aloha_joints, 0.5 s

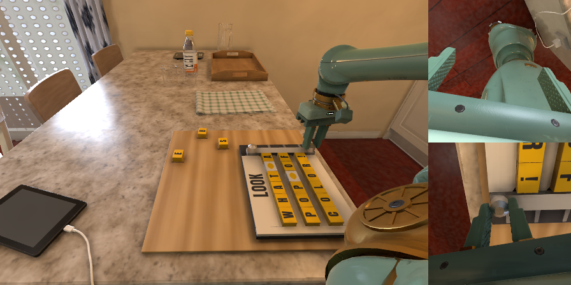R joints 48 118 -53 107 134 -87 51, 293 -585 61, 1 0 -100, 54 84 1, 23. L joints 148 46 -86 113 -96 140 -156, 320 189 315, 0 0 -100, 0 -100 0, 110. Torso joints 274. Base. Head -45 36. Camera 154 -62 405, 57 -57 -59, -71 -71 0
[2.578, 0.795, -1.500, 1.980, -1.674, 2.439, -2.727, 1.00, 0.840, 2.065, -0.929, 1.869, 2.338, -1.512, 0.897, 0.21, 0.274, 0.000, 0.000, 0.000, -0.785, 0.628]

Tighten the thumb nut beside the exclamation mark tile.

[2.575, 0.794, -1.499, 1.982, -1.674, 2.436, -2.724, 1.00, 0.650, 2.140, -0.870, 1.868, 2.387, -1.350, 1.621, 0.00, 0.275, 0.000, 0.000, 0.000, -0.785, 0.629]
